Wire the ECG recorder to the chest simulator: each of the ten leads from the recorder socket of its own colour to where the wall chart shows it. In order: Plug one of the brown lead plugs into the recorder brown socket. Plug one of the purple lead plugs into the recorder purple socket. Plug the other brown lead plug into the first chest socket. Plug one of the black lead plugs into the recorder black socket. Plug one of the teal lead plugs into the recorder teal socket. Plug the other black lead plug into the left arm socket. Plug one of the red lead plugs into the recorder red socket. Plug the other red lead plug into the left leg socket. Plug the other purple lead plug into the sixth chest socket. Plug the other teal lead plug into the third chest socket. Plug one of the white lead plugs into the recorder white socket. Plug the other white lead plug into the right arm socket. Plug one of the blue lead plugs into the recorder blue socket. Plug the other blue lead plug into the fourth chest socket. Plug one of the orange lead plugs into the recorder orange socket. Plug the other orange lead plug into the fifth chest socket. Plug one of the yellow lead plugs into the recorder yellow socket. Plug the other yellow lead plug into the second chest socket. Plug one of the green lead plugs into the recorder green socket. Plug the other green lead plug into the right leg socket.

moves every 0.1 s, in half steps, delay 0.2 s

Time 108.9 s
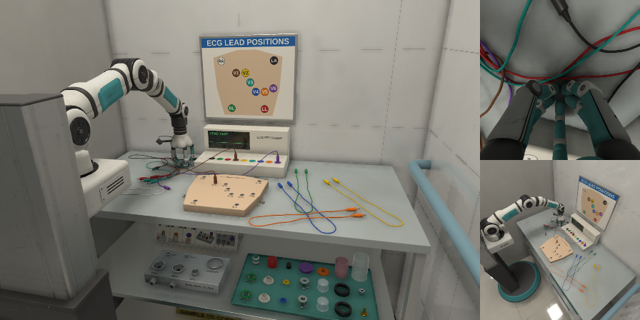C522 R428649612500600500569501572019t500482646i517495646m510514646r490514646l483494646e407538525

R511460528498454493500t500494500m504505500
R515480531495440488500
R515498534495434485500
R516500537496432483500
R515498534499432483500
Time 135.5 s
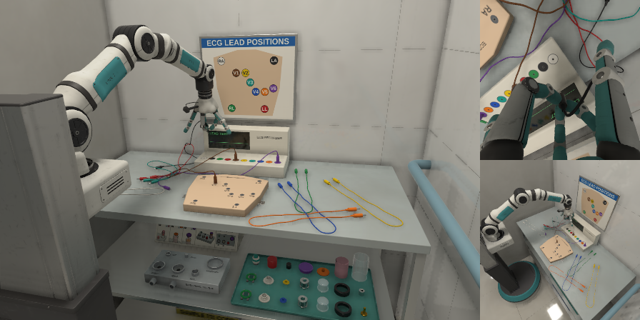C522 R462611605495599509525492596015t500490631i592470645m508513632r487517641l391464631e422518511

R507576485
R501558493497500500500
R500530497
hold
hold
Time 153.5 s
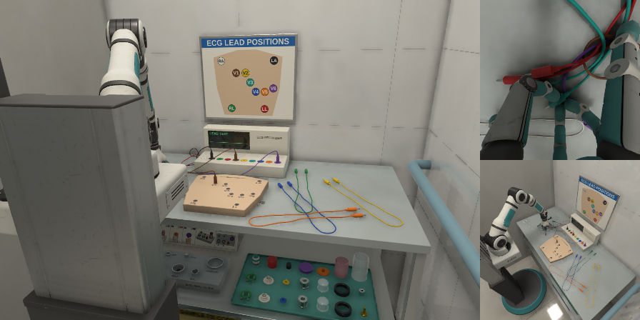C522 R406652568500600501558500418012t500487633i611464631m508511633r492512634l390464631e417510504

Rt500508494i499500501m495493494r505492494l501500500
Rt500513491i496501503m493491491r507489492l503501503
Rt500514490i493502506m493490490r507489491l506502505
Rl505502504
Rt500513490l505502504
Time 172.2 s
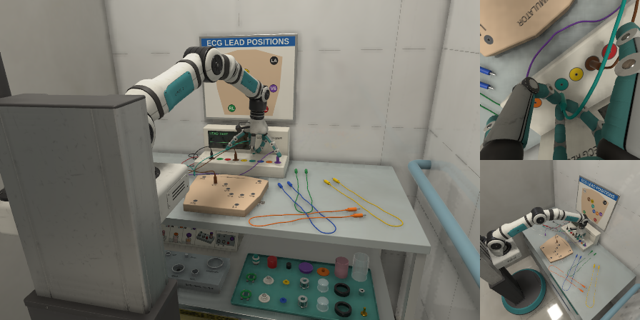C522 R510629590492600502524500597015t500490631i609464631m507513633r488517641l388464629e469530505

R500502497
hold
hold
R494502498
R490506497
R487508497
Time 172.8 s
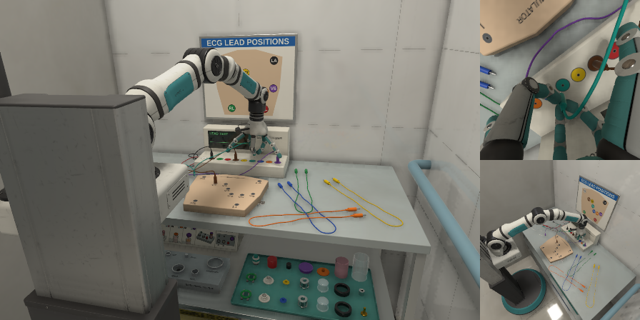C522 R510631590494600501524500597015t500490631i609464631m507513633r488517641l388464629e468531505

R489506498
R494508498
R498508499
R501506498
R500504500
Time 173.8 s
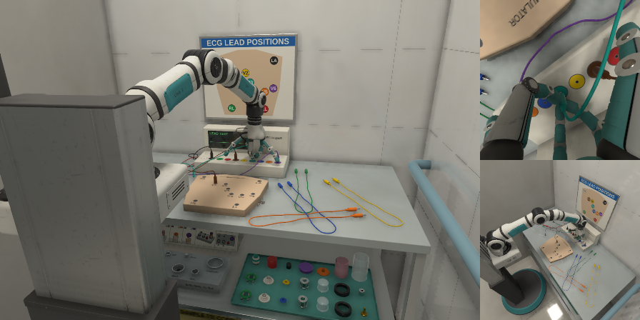C522 R508635590494600501524501597015t500490631i609464631m507513633r488517641l388464629e468532506

hold
R501500498500500497500
R501502498500500494500
R503502500501500493500
R504504498501500493500
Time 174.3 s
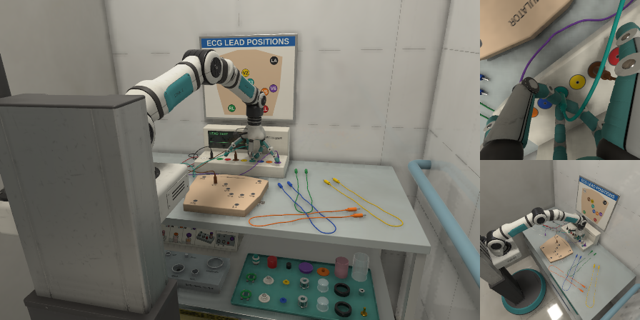C522 R508635590495600501524501597015t500490631i609464631m507513633r488517641l388464629e468532506

R504506498500500494500
R503508497498500496500
hold
hold
hold
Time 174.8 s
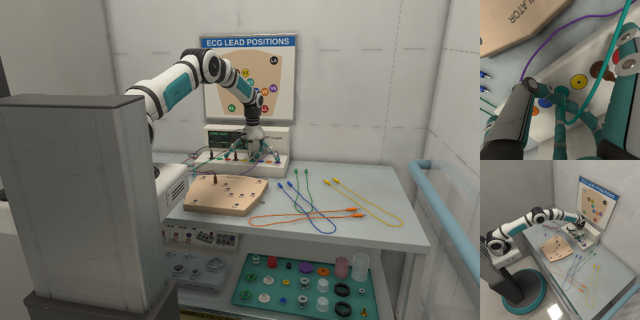C522 R508636590500600500524500597015t500490631i609464631m507513632r488517641l388464629e467531506

Rt500506495i502499499m496490493
R501504498t500502499i501500500m498496498
Rt500499500i499500500m500500501
Rm500501500r499501500
R500504497t500499500m501501500
Rt500499500r499502500
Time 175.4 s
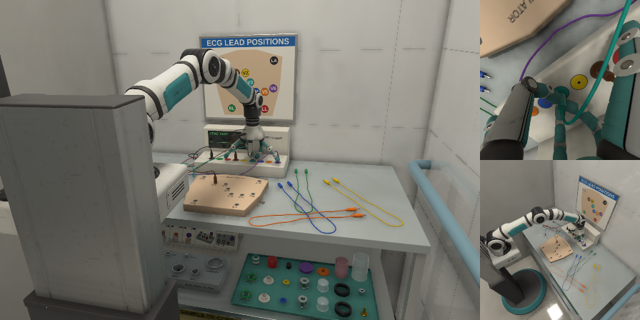C522 R509636590500600500524500597016t500488631i610464631m506513633r488517641l388464629e467532506

Rt500497500m502502500r498503500
Rt500495500m504504500r497504500
Rm503504500r498503499
Rt500498501i502500499m502501500r500500496
Ri505499498m500498500r502496494l499500500
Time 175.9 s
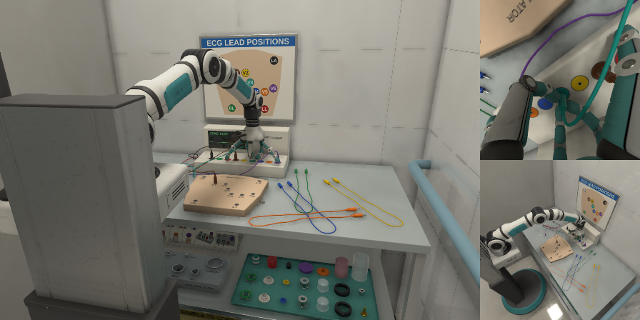C522 R508637590500600500524500597024t500484631i607465632m509516633r485521641l388464629e467532506

Rt500500501i504499498r503495494
R501496498i501500500m500498500r503495496
R500488500t500499501i501500499r503497497
R498478499r502498498
R497468500
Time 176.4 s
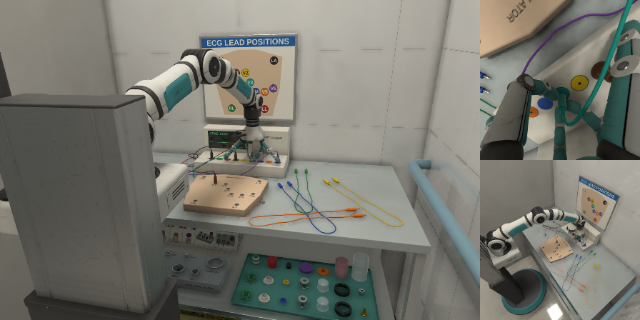C522 R509636590500600500524500597021t500483632i611464630m510515633r488516634l387463629e467531506

R496468499
R498480499
Rr500499500
R500498497
hold
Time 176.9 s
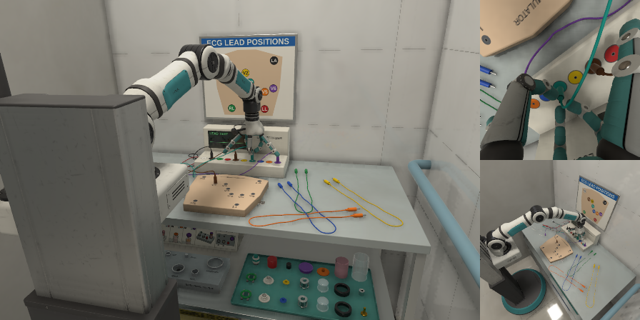C522 R508630590500600500524500597020t500482633i613464629m510515633r489515633l387463629e466529506

Rt500502500m499498500r501498500
Rt500505500m497496500r503496500
Rt500505500m497496500
Rt500505500m497496500r504496500
Rt500505500m497496500r504496500
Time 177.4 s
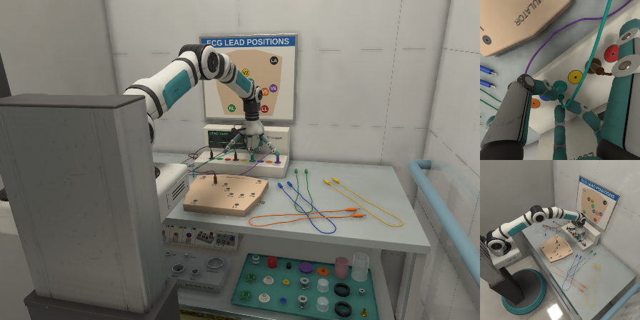C522 R508630590500600500524500597014t500485633i613464629m509513633r491512633l387463629e466528505

Rt500505500m497496500r503496500
Rt500505499m497495499r504495499
Rt500500499m496495500r505494500
Rm499500499r505494501
Rt500504498m497497497r503498497
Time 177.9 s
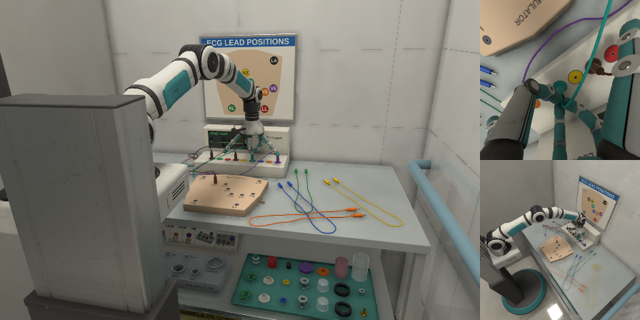C522 R508630590500600500524500597003t500491633i613464629m507508634r494507634l387463629e466528505

R500500497t500510493i496501503m494493492r505495492l503501502
R500504497t500511493i494501505l506502506
R500510497t500511492i494502505m493491491r505493492l506502505
R500516497t500512490i494502505m492489490r506492491l506502505
R500520497t500513489i494502505m492488489r507491490l506502505
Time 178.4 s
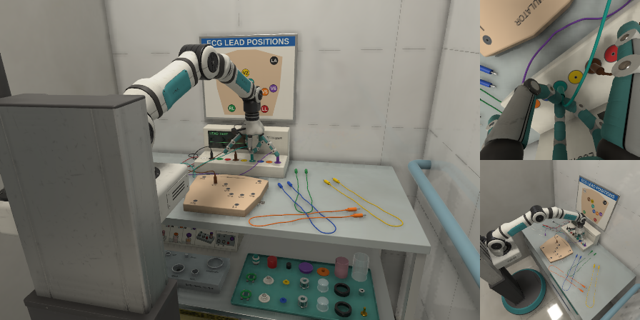C522 R508630590500600500524500597001t500491633i609465632m506509634r496505633l391465633e466529506

R498526499t500515488i494502504m491487488r508490489l506502505
R498528499t500515487i494502504m491486487r508489488l506502504
R498528499i494502504l505502504
R498532499i493502504l503501502
R498532496i493502504l503501502
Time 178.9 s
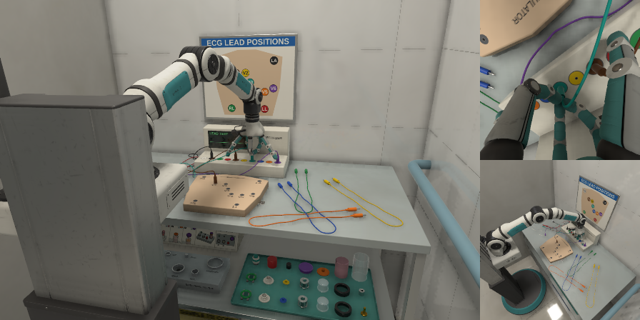C522 R508632590500600501524499597001t500491632i600468639m506509634r496505633l400468640e466530506

Ri493502504l501500500
R498524496
R498518496i495501502l496498497
R498510496
R497504497
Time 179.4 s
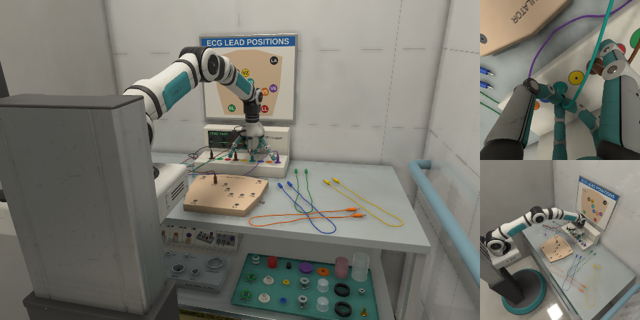C522 R508632590500600501524499597001t500491632i592470644m506509633r496505632l406469643e466530506

R497504497
hold
hold
R500498497
hold
hold
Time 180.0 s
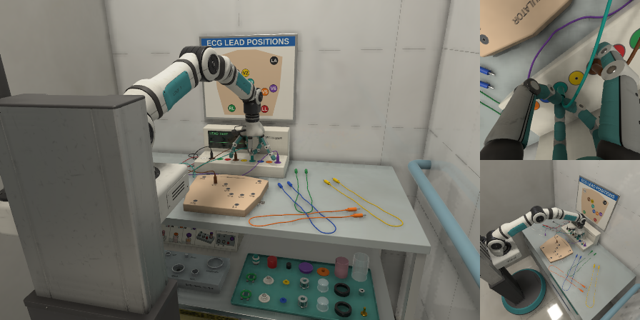C522 R508632590500600500524500597001t500491632i588471645m506509634r496505633l405469643e466530506

hold
R500498497
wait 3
Rt500514488i501500500m491487487r508490489l497500498
Rt500506493i507498497m496494492r502497494l493498495
Rt500491498i514496492m506507499r494509498l486496489
Rt500484500i518494489m510513500r489516500l487496490
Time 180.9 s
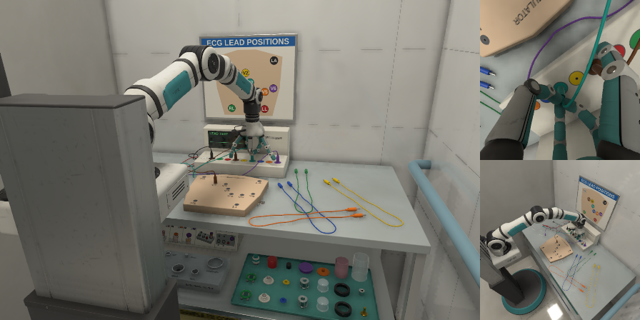C522 R508632590500600500524500597001t500492633i590470644m506509634r496505633l405469643e466529506

Rt500483502m510512500
Rt500486502i510497492m508510500r491512502l494498495
Rt500493501i507498494m504505500l494498495
Rt500497500r498503500
Rm500501500
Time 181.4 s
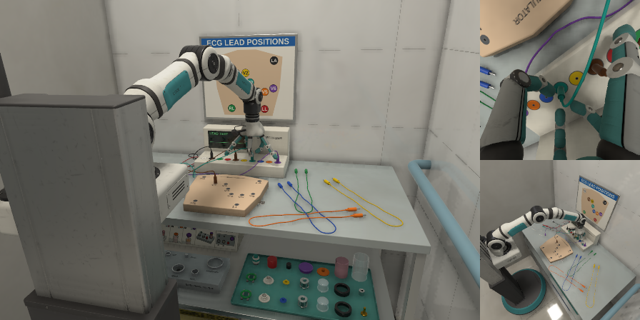C522 R508632590500600500524500597039t500472633i609464632m516522632r484522632l396466637e466529506

hold
R500494497l496499497
R498482499
R497460497l496499497
R493428499l496498496
R479406500500496500500
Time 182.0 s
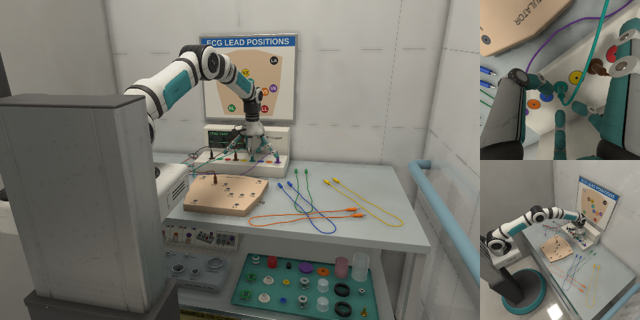C522 R508629590500600500524500597040t500472633i613463629m516523633r484523632l391465633e466527505

R436422503500486500500l497499497
R393454508500478500500
R370480513500474500500
R368494516500472500500
R368500516499466502500
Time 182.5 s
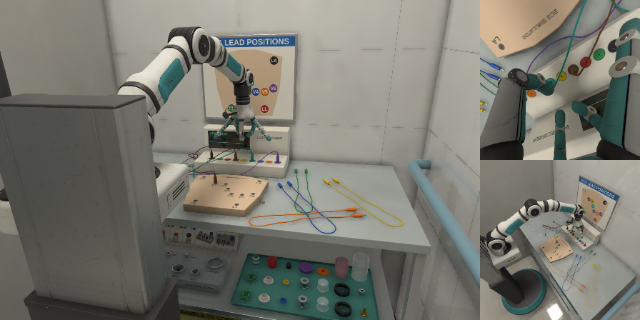C522 R492612591500600501513499599040t500472633i613463629m516523633r484523632l389464631e455513502

R366500514499456502500
R366500514500442500500
R371502515500428500500
R388498514499416502500
R409496514499410502500
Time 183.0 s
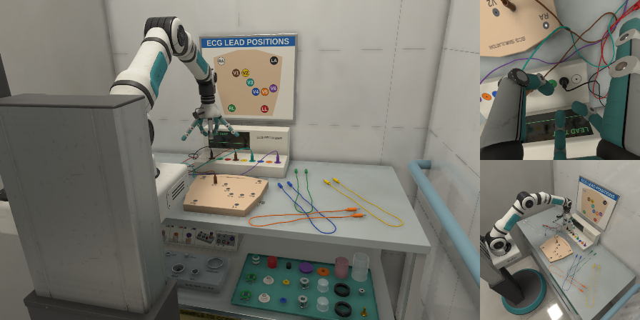C522 R456613596501600500471500596040t500472633i613463629m516523633r484523632l389464631e439509503

R426496513500408503500
R434496512502408501500
R438498510502410501500
R438498510500410500500
R438498510500408500500
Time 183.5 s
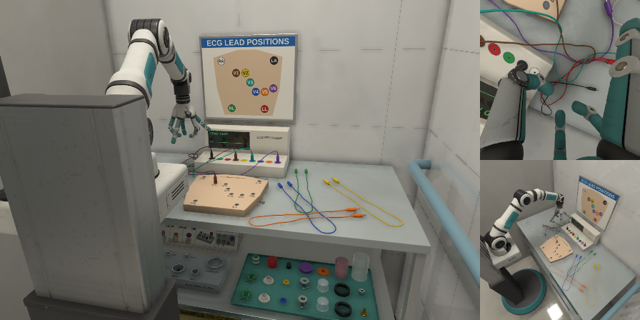C522 R433612600500600500409500542040t500472633i613463629m516523633r484523632l389464631e430511505

R440496509500408500500
R441498507500408503500
R441500507500408503500
R440498509500408500500
R438500507500408500500
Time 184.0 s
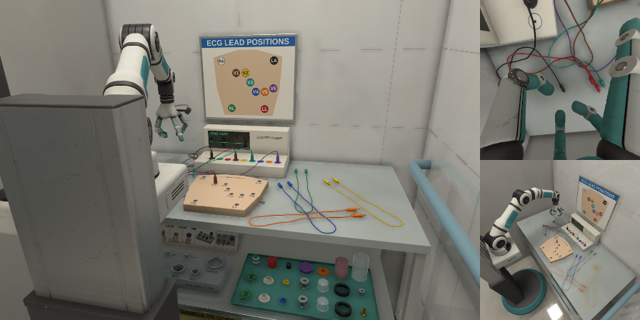C522 R416613603500600500409500459040t500472633i613463629m516523633r484523632l389464631e423515508

R438506507502410501500
R444518507502416501500
R456550505500434500500
R473580503500456500500
R489592501502478501500
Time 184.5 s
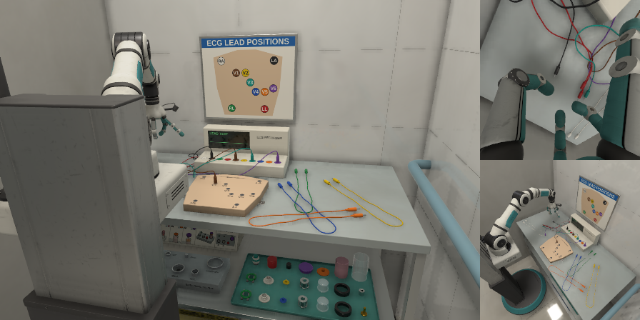C522 R400616606500600500467500406040t500472633i613463629m516523633r484523632l389464631e415522511

R497588500502492501500
R501574498
R501558498
R503530497
R503508497
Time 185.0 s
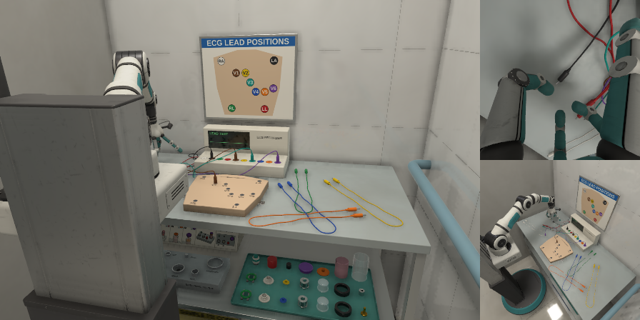C522 R397639606500600499482499402040t500472633i613463629m516523633r484523632l389464631e414534515

hold
hold
hold
R504502498t500501500l498499498
R511520499500492500500t500504500m498497500r502497500
R520538499500482500500t500503499i499500501m499498499r501498499l499499499
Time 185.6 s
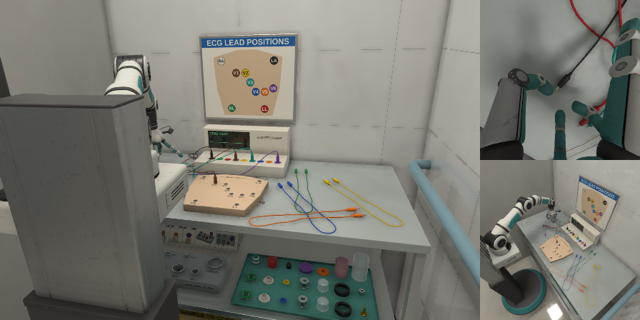C522 R397641606500600500481500402040t500472633i613463629m516523633r484523632l389464631e414535515

R521546497500482500500t500507496i497501503m496494497r504494497l502501501
R517542496502486501500t500502500i500501500m499498500r501498500l500500499
R510534495502492501500t500502499i499500500m499498499r501498499l500500499
R505522497t500505497i498501502m497495497r503495497l504501503
R503512497t500499501i502499498m500501501r500501501l499500500
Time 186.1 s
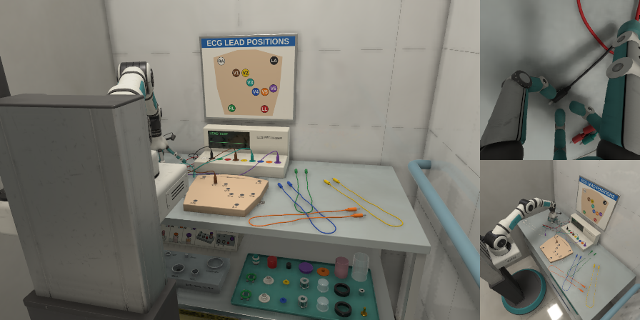C522 R401652606500600500494500400030t500477631i611464631m514519631r486519631l389464631e416541517

Ri500500499l498499499
Ri499500501m502503503r498503503
Ri499500500
Rt500500502i504498496m501501502r499501502
Rt500503502m499497502r502498502
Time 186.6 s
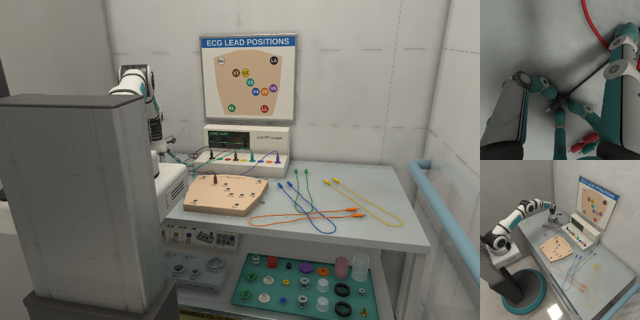C522 R402654607500600500494500400028t500478631i610465632m513518631r487518631l387463629e415542518

Rt500504501i503499497
R501504496t500504501m498497501r502497501
Rt500504501m497496501r502496501
Rt500504501r502496501
Rt500504501i503499497m497497501r502496501
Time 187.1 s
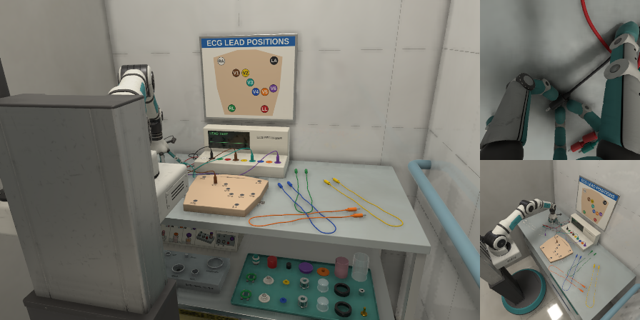C522 R402653606500600500494500400020t500483632i610464632m511514632r489515632l387463629e416542518

Rt500504500m497496500r503496500
Rt500499500r500501500
Rt500502498i502499498m499499498r501498498
Rt500506495i499500500m497496496r503495496l503501503
Rt500511493i497501503m496493494r506492494l506502505
Rt500511493i494502505m495492494r506492494l507503506
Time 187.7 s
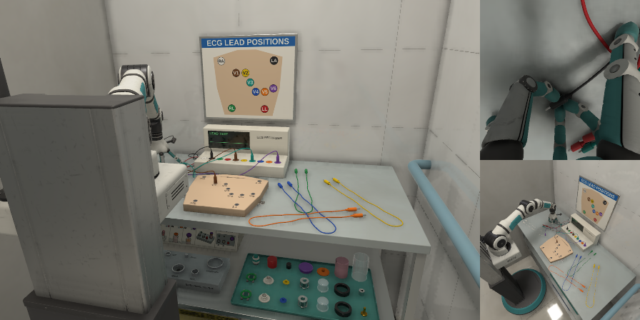C522 R402654606500600500494500400012t500486632i610464632m508511632r491512632l387463629e416542518

Ri493502506l506502505
Ri492502506r504492494l506502505
R501500496l506502505
R501486496
R501466496
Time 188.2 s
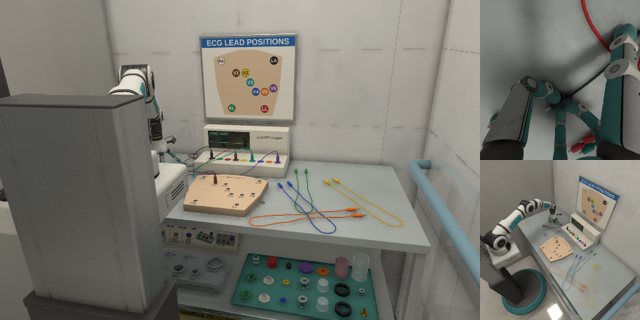C522 R402654607500600501494501400010t500488631i608465633m507511631r493511631l391465633e415542517

R500432494i494502504m496492494l506502505
R500400494500500500500i494502504l506502504
R500378497i494502504l506502504
R503370500498508499500i494502504l503501502
R507374498494532498500i495502503l504501502
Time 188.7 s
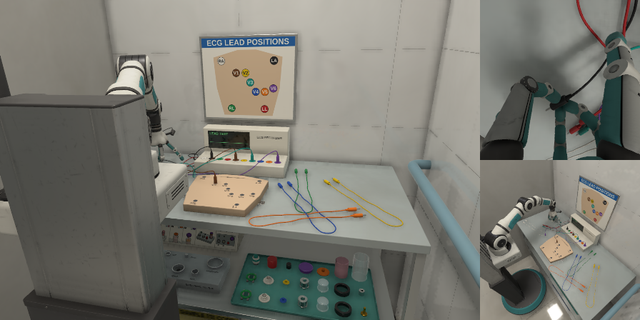C522 R401638606500600500494500400010t500488631i599468640m507511631r493511631l400468640e416529514

R513392498493556496500
R515432497488574495500
R517470499486584498500i498501501l503501502
R517494499484590500500l504501502
R518498494486590501500
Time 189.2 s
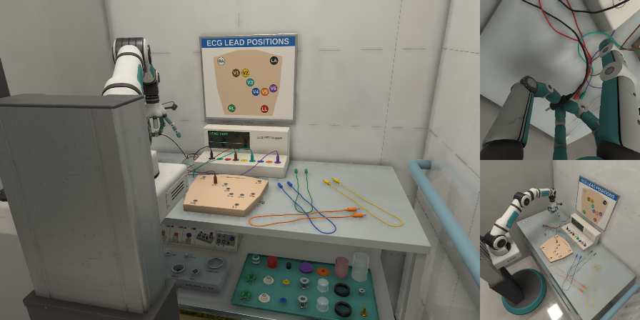C522 R404612606501600494451495413010t500488631i593470643m507511631r493511631l405469643e418526512

R513500490492566501500i498500501l501501501
R508498494497530500500r503491494l501501500
R501498496
hold
Rt500510492m497491494l502500501
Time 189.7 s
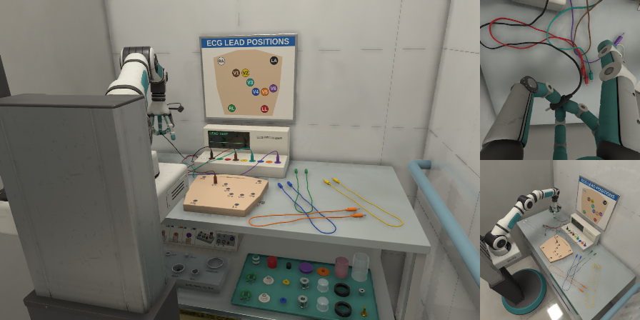C522 R407612606495599487413489452009t500488631i591470645m507511631r493511631l409471645e420529514

hold
hold
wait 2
R502496494
hold
hold
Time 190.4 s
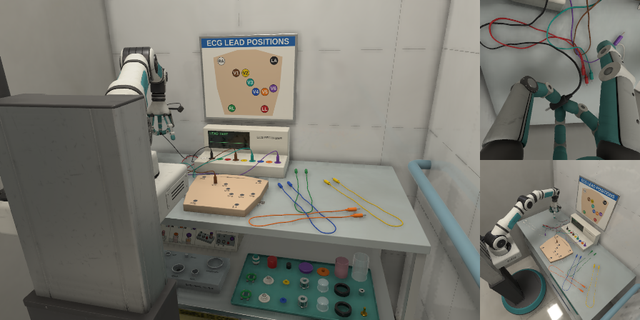C522 R406612606495599486413489452009t500488631i591470645m507510631r492511631l411471646e420529514

hold
R504498498503522500500
R508498497504544498500
R511498496504560498500
R513498498505568497500
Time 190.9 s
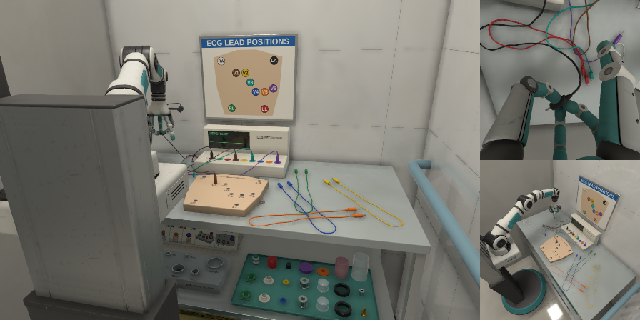C522 R407612606494599488408490461009t500488631i591470645m507510631r492511631l411471646e421526513

R513498498505572497500
R510496498505574494500
R510496498502576494500
R510496498502574494500
R513496498502574494500
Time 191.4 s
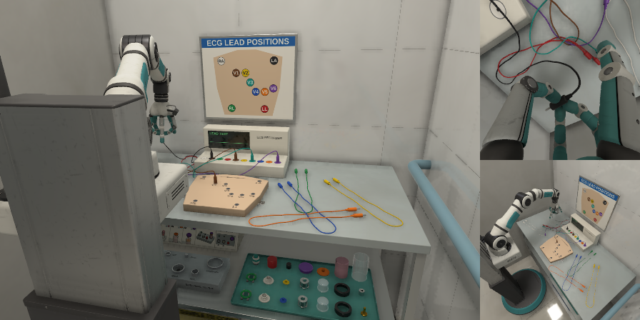C522 R409612606493600497403494524009t500488631i591470645m507510631r492511631l411471646e422519510

R513496498502574494500
R516496503500574497500
R524494512500574503500m498491494r502491495
R539496531505572515500
R555496550513570525500
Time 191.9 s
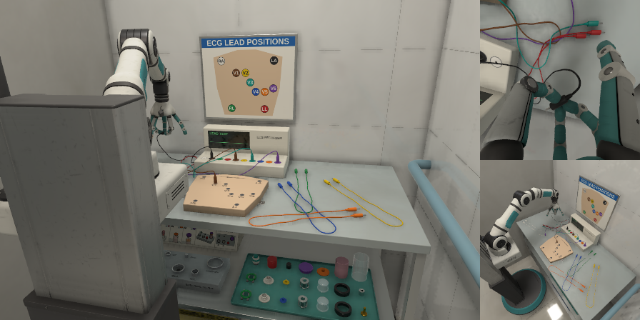C522 R413611607497600501441497580009t500488631i591470645m507510631r492511631l411471646e423518509

R569494564521566534500
R575490570528562535500
R576494568531556532500
R573496563529548525500
R563502546518530516500
